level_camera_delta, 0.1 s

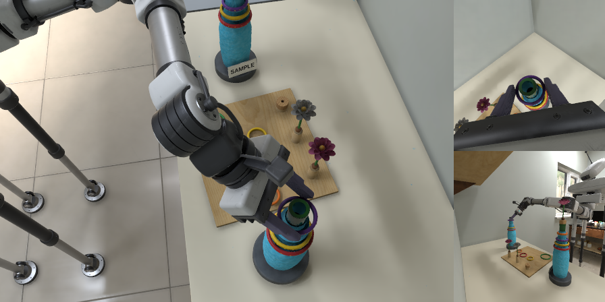R 88 535 184, 66 71 -26, -37 0 -93, 59. Camera 817, -3 88 48, 100 3 0

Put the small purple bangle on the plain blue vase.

R500509500500500500497
